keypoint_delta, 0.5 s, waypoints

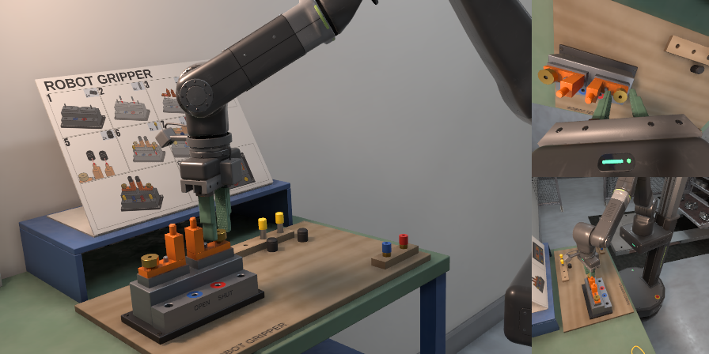R -98 322 958, 0 100 0, 44 0 90, 32. Base. Camera 1308, -2 25 97, 100 6 0

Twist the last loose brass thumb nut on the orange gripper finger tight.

R500500500518500527483500472 B500500500
